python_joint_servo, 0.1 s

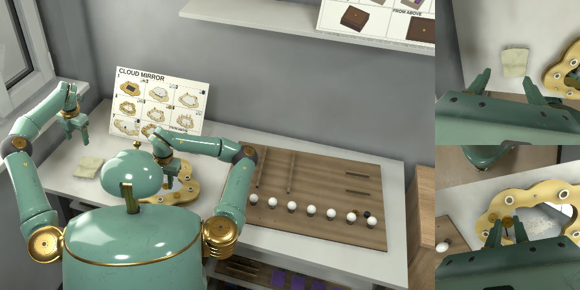R joints 119 25 -74 115 -125 133 -117, 464 -71 90, -1 -1 -100, 33 94 -1, 25. L joints 147 28 -125 61 -91 111 -39, 675 269 141, 0 0 -100, -46 -89 0, 70. Torso joints 104. Base. Camera -585 -162 1163, 76 -7 -65, -7 -100 2
right.servo_j([2.077, 0.435, -1.289, 1.999, -2.173, 2.313, -2.046])
right.gripper.move(0.025)
left.servo_j([2.566, 0.485, -2.183, 1.066, -1.595, 1.935, -0.688])
left.gripper.move(0.070)
torso.move(0.104)
base.move(0.000, 0.000, 0.000)

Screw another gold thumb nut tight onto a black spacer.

right.servo_j([2.103, 0.336, -1.331, 1.895, -2.158, 2.257, -2.181])
right.gripper.move(0.000)
left.servo_j([2.565, 0.485, -2.182, 1.065, -1.595, 1.934, -0.689])
